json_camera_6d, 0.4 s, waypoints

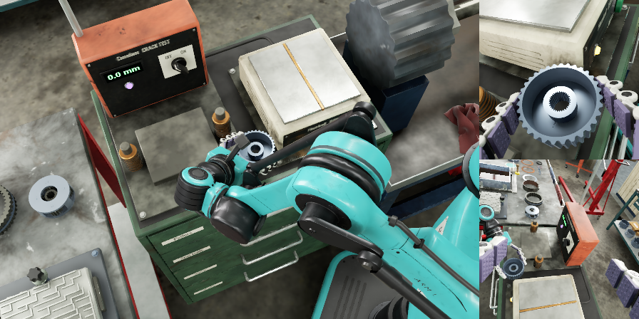R 186 -339 744, -85 27 45, -7 -91 41, 116. L 40 -28 1077, 49 -33 81, 82 48 -31, 88. Camera 1007, -5 -47 -88
{"right": {"position": [0.186, -0.339, 0.744], "rotation": [-0.519, -0.313, -0.795, -0.073, -0.911, 0.405], "gripper": 0.116}, "left": {"position": [0.040, -0.028, 1.077], "rotation": [0.288, -0.815, -0.503, 0.823, 0.479, -0.306], "gripper": 0.088}}

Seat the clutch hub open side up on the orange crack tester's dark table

{"right": {"position": [0.186, -0.339, 0.743], "rotation": [-0.519, -0.312, -0.796, -0.073, -0.912, 0.405], "gripper": 0.116}, "left": {"position": [-0.058, -0.021, 1.072], "rotation": [0.047, -0.892, -0.449, 0.988, 0.107, -0.110], "gripper": 0.078}}
